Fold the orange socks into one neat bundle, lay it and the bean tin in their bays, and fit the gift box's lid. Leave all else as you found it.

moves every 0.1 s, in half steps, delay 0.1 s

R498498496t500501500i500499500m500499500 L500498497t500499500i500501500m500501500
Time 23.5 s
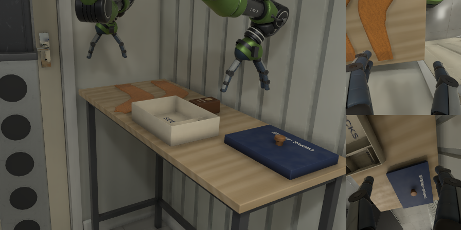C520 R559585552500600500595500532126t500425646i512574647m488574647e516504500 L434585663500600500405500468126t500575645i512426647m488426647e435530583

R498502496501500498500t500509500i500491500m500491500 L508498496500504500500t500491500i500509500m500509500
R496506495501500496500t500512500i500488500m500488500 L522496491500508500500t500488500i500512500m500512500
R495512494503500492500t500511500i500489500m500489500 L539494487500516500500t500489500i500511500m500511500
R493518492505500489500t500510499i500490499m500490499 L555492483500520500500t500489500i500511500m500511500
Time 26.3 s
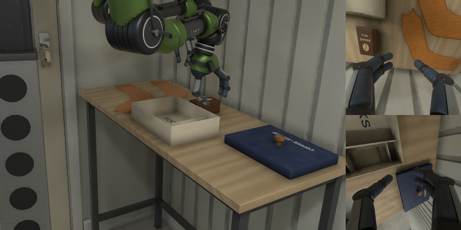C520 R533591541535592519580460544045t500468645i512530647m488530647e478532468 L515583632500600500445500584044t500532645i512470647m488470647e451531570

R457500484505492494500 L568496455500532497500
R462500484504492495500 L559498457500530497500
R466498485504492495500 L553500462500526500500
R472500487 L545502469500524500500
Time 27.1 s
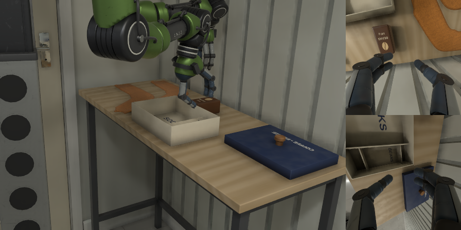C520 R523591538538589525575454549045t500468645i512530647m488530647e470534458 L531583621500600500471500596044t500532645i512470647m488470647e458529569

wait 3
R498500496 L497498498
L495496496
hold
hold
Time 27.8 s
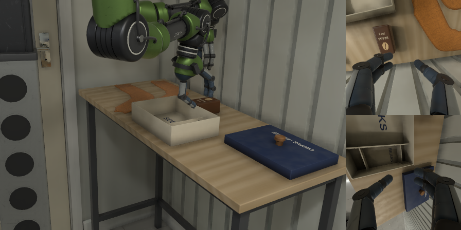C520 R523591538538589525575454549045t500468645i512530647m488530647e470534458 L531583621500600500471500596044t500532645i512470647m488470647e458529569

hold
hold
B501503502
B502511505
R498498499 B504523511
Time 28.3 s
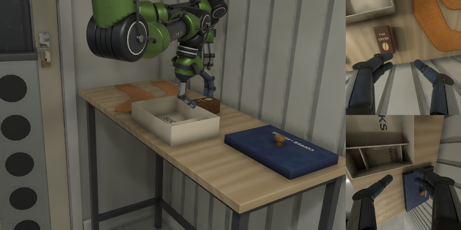C520 R522591538538589525574454549045t500468645i512530647m488530647e470534460 L531583622500600500471500596044t500532645i512470647m488470647e457529570

B506534516
B508544521
B509552525
B509559528
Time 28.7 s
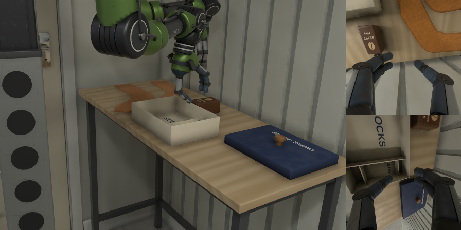C520 R519591553537589527573454552045t500468645i512530647m488530647e470534472 L524583637500600500467500594044t500532645i512470647m488470647e453529582

B510562530
B510563531
B510561530
B509558528
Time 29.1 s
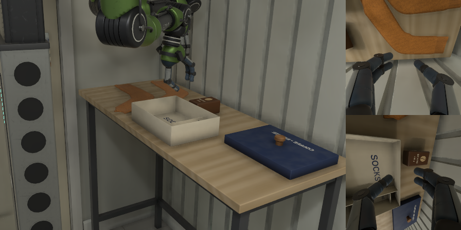C520 R509591586535589530568455558045t500468645i512530647m488530647e467534500 L507583670500600500459500591044t500532645i512470647m488470647e441529609

B509552525
B507545522
B506535517
B504524512
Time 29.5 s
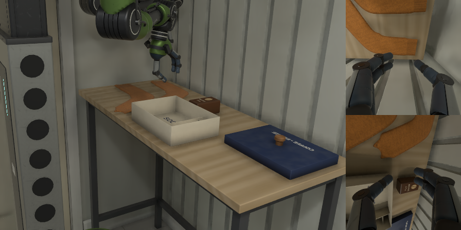C520 R498591614532589532563455563045t500468645i512530647m488530647e463534525 L490583697500600499453501588044t500532645i512470647m488470647e429529631

B503512506
hold
hold
hold
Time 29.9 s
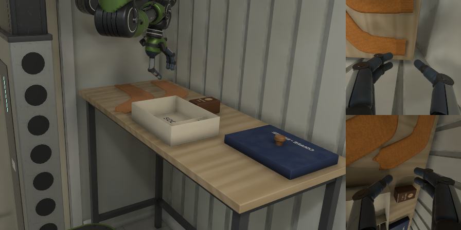C520 R495591622532589533562455564045t500468645i512530647m488530647e461534532 L485583705500600499451501587044t500532645i512470647m488470647e425529637

hold
hold
hold
hold
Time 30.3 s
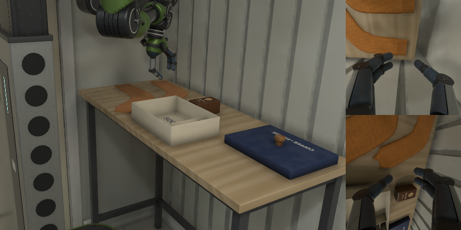C520 R495591621532589533562454564045t500468645i512530647m488530647e461534532 L485583704500600500451500587044t500532645i512470647m488470647e425529637

hold
hold
R499506498498496501500 L502508493
R498514501495494504500 L505520493
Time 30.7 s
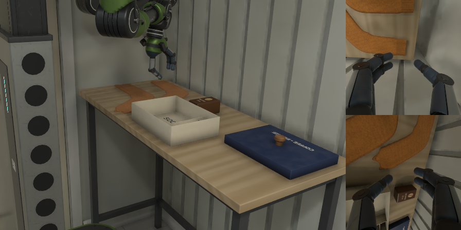C520 R495591621532589533562454564045t500468645i512530647m488530647e461534532 L485583705500600500451500587044t500532645i512470647m488470647e425529637

R497524505492488507500 L509534492
R497530508489486509500 L513542494
R495536510487484509500 L515548493
R492540509487482509500 L515552493502502499500
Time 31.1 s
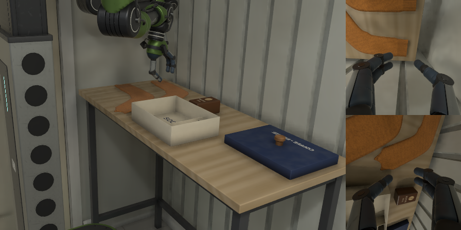C520 R494595622526592531559460570045t500468645i512530647m488530647e463533537 L487589704500600500451500587044t500532645i512470647m488470647e426529638

R495540510485482510500 L515554490
R495542510486482512500 L514554488
R497540508486484512500 L511554488
R498540507487486509500 L509552492
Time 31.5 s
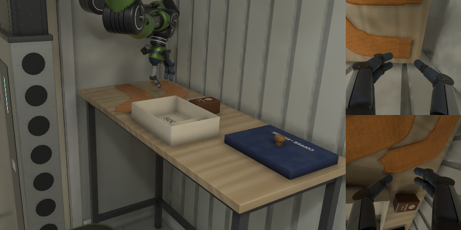C520 R494602624517595525554470579045t500468645i512530647m488530647e466532544 L489598702500600500452500588044t500532645i512470647m488470647e428528638

R497536505487488509500 L508548493
R497534503484490509500 L506542495
R498532504484492509500 L503538495
R500532506484492509500 L502540493
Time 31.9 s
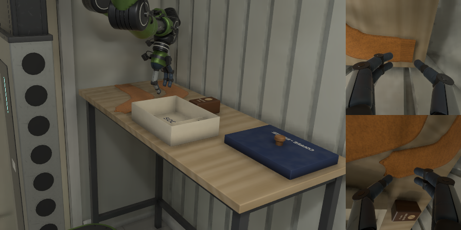C520 R493608625511598519550478584045t500468645i512530647m488530647e468530550 L491606702500600500452500587044t500532645i512470647m488470647e430527639

R500532506484492509500 L500540494
R498532504484494509500 L500540494
R500532503484494509500 L502536496
R500528500485496507500 L502534496
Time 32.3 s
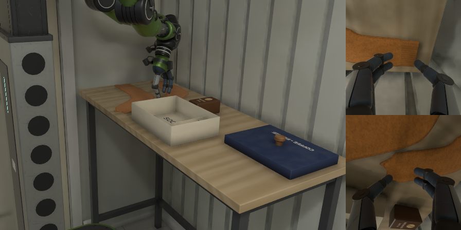C520 R493614626505599510547489588045t500468645i512530647m488530647e471527560 L491613701500600500452500587044t500532645i512470647m488470647e432526640

R500524500487496506500 L500528497
R499518498490496506500 L500522497
R499512498 L499512496
hold
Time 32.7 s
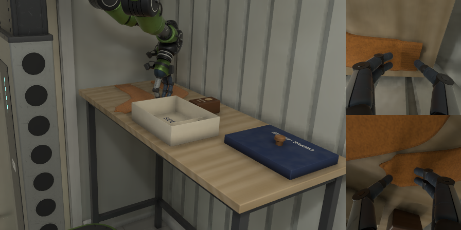C520 R493619626501600501545498589045t500468645i512530647m488530647e475522570 L491618701500600500452500587044t500532645i512470647m488470647e435525642

R497500497
hold
hold
hold
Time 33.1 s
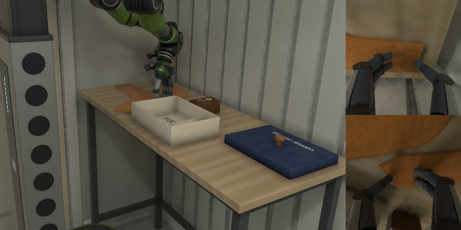C520 R493620626500600500544500590045t500468645i512530647m488530647e475520572 L491619701500600500452500588044t500532645i512470647m488470647e435525642

R500500497 L500500500
R500502497 L500502500
R500502497 L501504502
R500504497 L500506500
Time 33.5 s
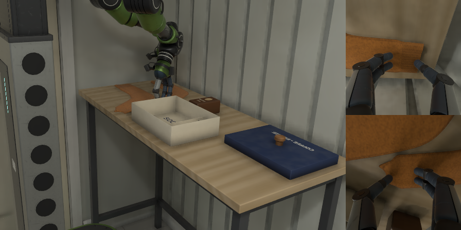C520 R493620626500600500544500590045t500468645i512530647m488530647e476520572 L491620701500600500452500588044t500532645i512470647m488470647e436524642

R502504499 L500504500
L498504501
R499502498
hold
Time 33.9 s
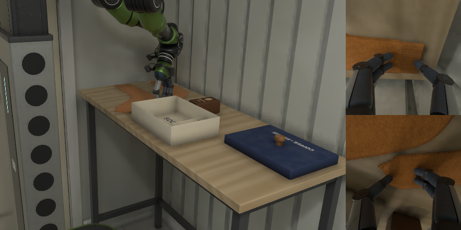C520 R493621627500600500544500590045t500468645i512530647m488530647e476519573 L492621702500600500452500587044t500532645i512470647m488470647e437524643

hold
hold
R499502496 L499502496
R499504496 L497506497
hold
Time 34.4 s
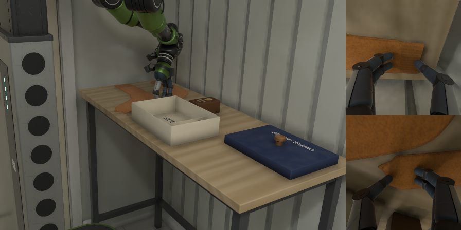C520 R493621627500600500544500590045t500468645i512530646m488531646e476519573 L492621702500600500452500587044t500532645i512470647m488470647e437523643

hold
R499502498 Lm500499500
Li500499500
hold
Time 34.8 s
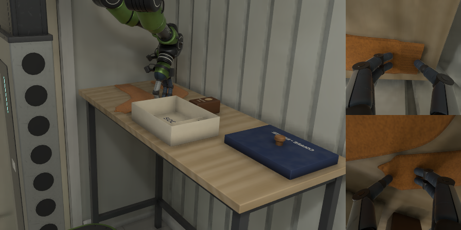C520 R493622627500600501544499590045t500468645i512530646m488530646e476519574 L492621702501600500452500588045t500532645i512470647m488470647e437523644

hold
R500502500t500504500i500496500m500496500 L500502494t500495500i500505500m500505500
R503502503 L502502490
R502502506t500504500i500496500m500496500 L505500488
R504502507t500504500i500496500m500496500 L502500487t500495500i500505500m500505500
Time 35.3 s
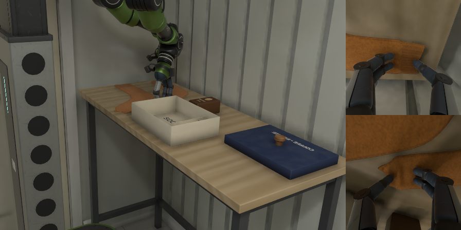C520 R493622627500600501544499590040t500471645i512527646m488528646e477518575 L492621701501600500452500588038t500528645i512473646m488473646e438523644

Rt500504501i500496501m500496501 L502500490t500497500i500502500m500502500
Rt500500501i500501500m500501500 Lt500494498i500504499m500504499
Rt500504499i500498500m500498500 Lt500492498i500505499m500505499
Rt500508498i500495499m500495499 Lm500505499
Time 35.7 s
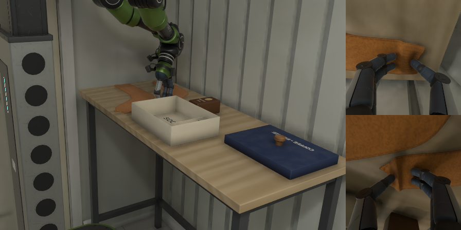C520 R494621628500600500544500590033t500473646i512524646m488524646e478516577 L493622700500600500452500587029t500523644i512477646m488477646e438523643

Rt500508498
Li500503500m500503500
Rt500504499i500496499m500496499 Li500502500
Rt500501500i500498500m500498500 Lt500501501i500500501m500500501
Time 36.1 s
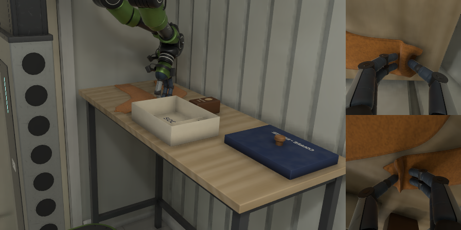C520 R494622629500600500544500590021t500481644i512519645m488520645e478516578 L493622700500600500452500588019t500518643i512481645m488481645e438523643

Rt500499501i500500501m500499501
Rt500499501i500500501
R500500497t500503500i500497500m500497500 L499498496t500497499i500503499m500503499
R501500502t500504499m500496499 L502500493t500495499i500504499m500504499
R504502505t500504499i500496499m500496499 L504500489i500504499m500504499
R502502506t500503499m500496499 L506498489m500503499
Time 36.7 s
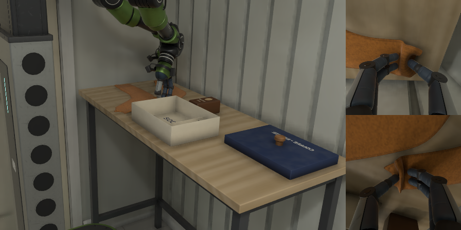C520 R494622629500600501544499590016t500483644i512516645m488517645e478516578 L493622700500600500452500587016t500516643i512483645m488483645e438523643

Rt500503500i500498500m500497500 Lt500497500i500503500m500503500
R500500500 Lm500503500
Rt500502500i500499501m500499501 Li500502500
Rt500502500m500499501 Lt500498500i500503500m500503500
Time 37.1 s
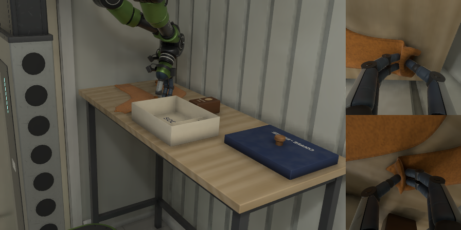C520 R495622630500600500544500590008t500487643i512512644m488512644e480512582 L493622699500600500452500587009t500512643i512487645m488487645e438523643

Ri500499500m500499500 Lt500498500
Rt500502500i500499500m500498500
Ri500499500
Rm500499501 Lt500501501
Rt500499501i500500501m500500501 Li500499501m500499501
Rt500501500i500499500m500499500 Lt500499500i500501500m500501500
R499498496t500502499i500498500m500498500 L499498493t500496498i500503499m500503499
Rt500503499 Li500504499m500504499
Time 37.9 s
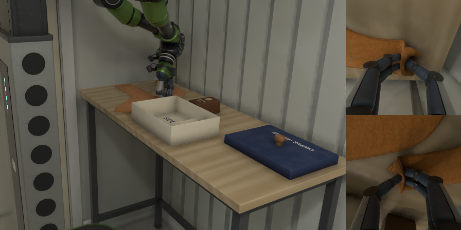C520 R495622631500600500544500590004t500489643i512510645m488510645e480512583 L493622699500600500452500587006t500511644i512488646m488488646e438523643

R500498497 L501498492t500497499
hold
R500498497i500499500m500498500
Ri500499500 Lt500498500i500502500m500502500
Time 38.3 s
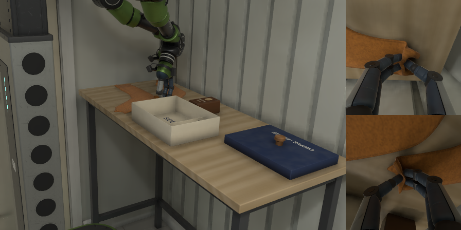C520 R495622631500600500544500590001t500491643i512509644m488509645e480511583 L494622698500600500452500588000t500508643i512491645m488491645e438524642

hold
Rt500502500i500499500
Lt500497499i500503499m500503499
hold
R499494496503500497500i500498500m500498500 L499492496
R496486493507500496500 L496484495499500498500
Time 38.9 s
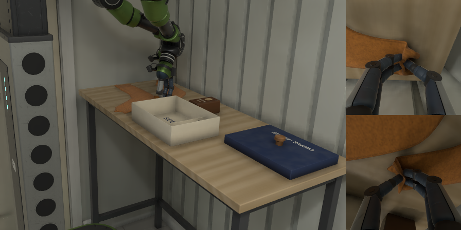C520 R495622631500600500544500590000t500491643i512508645m488509645e480511584 L494622698500600500452500587000t500508643i512492645m488492645e438524642

R495474491510500494500t500503499 L495474494496500498500
R492466488515500493500m500498499 L493466492495500497500
R491460489518500493500i500498499m500498499 L491462492495500497500
R489460491519500491500 L486460491495500497500
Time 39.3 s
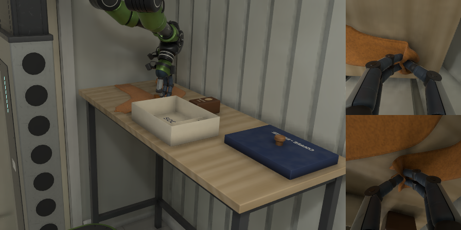C520 R495619630503600505544494590000t500492643i512508645m488508645e475520572 L493618697501600498452502587000t500507643i512492645m488492645e435525640

R488460492519500491500 L485460492495500497500
R486460491519500491500 L485460492495498497500
R482464489518500493500 L481462490495498497500
R475466487518498493500 L477464488495498497500
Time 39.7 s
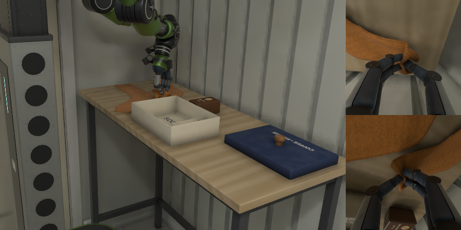C520 R492611629508598517543481588000t500492643i512508645m488507645e469529555 L491611696504600495451506587000t500507643i512492645m488492645e428528637

R471466485516498491500 L470466484493498495500
R467466481516498491500 L466464479493498495500
R466466479516498491500 L462464478492498497500
R466466479516498494500 L458466479492498497500
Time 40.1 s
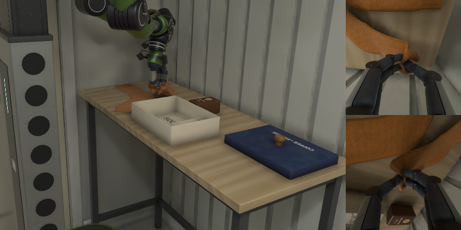C520 R488606627513596526541471586000t500492643i512508645m488507645e464532544 L486605693506599491450511586000t500507643i512492645m488492645e421531634

R466468479516496494500 L459468480
R467470481514496495500 L460472482495498497500
R473476484513498494500 L466474482495498497500
R478480487510498494500 L473478484495498497500
